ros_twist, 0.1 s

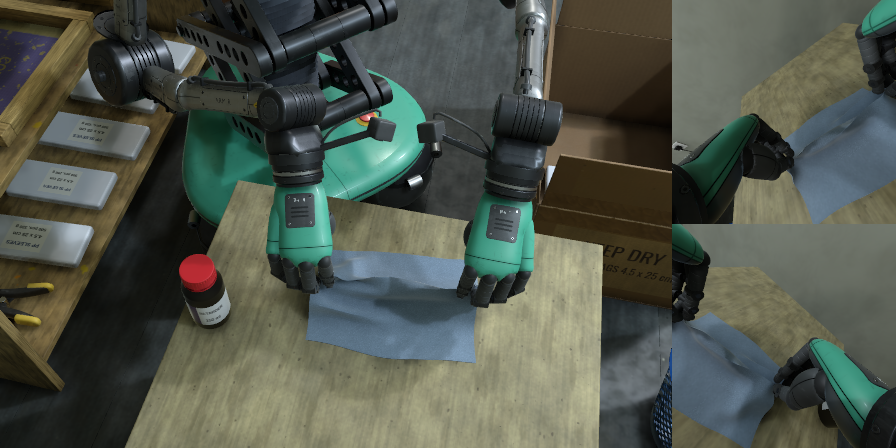R 547 -230 575, 10 4 -99, 85 -53 6, 0, tips 15 35 124, 21 48 125, 4 47 125, -13 47 122, -28 49 109. L 654 -85 575, -2 -9 -100, -74 67 -5, 0, tips 15 -40 125, 22 -51 126, 4 -50 125, -13 -47 122, -28 -49 109. Camera 945 -433 1312, -51 29 -81, 52 86 -2

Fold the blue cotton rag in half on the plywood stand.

right_twist: {linear: {x: 0.069, y: -0.053, z: 0.141}, angular: {x: -0.30, y: -0.39, z: 0.00}}
right_gripper: {position: 0.000}
right_thumb: {thumb_x: 0.000, thumb_y: 0.000, thumb_z: 0.000}
right_index: {index_x: 0.000, index_y: 0.000, index_z: 0.000}
right_middle: {middle_x: 0.000, middle_y: 0.000, middle_z: 0.000}
right_ring: {ring_x: 0.000, ring_y: 0.000, ring_z: 0.000}
right_little: {little_x: 0.000, little_y: 0.000, little_z: 0.000}
left_twist: {linear: {x: 0.063, y: -0.049, z: 0.142}, angular: {x: -0.30, y: -0.39, z: 0.00}}
left_gripper: {position: 0.000}
left_thumb: {thumb_x: 0.000, thumb_y: 0.000, thumb_z: 0.000}
left_index: {index_x: 0.000, index_y: 0.000, index_z: 0.000}
left_middle: {middle_x: 0.000, middle_y: 0.000, middle_z: 0.000}
left_ring: {ring_x: 0.000, ring_y: 0.000, ring_z: 0.000}
left_little: {little_x: 0.000, little_y: 0.000, little_z: 0.000}
